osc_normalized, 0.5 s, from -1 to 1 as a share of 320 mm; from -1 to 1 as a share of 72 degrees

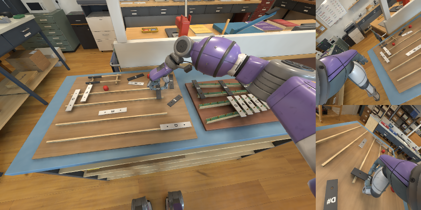R 558 -66 37, 1 0 -100, 5 100 0, 9, tips 18 29 107, 18 63 109, 7 43 64, -10 41 57. L 353 444 262, 0 0 -100, -100 0 0, 96, tips 15 12 123, 21 -106 124, 4 -106 125, -13 -107 122. Base. Head -8 52. Camera 171 -10 411, 61 -9 -79, -14 -99 0

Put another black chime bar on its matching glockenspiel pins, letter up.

[-0.033, -0.337, 0.042, 0.003, 0.021, 0.011, 1.00, 0.000, 0.000, 0.000, 0.000, 0.000, 0.000, 0.000, 0.003, -0.002, -0.003, 0.006, -0.005, 0.000, 0.000, 0.000, 0.000, 0.000, 0.000, -1.00, 0.000, 0.000, 0.000, 0.000, 0.000, 0.000, 0.000, 0.000, 0.000, 0.000, 0.000, 0.000, 0.000, 0.000, 0.000, 0.000, 0.000]
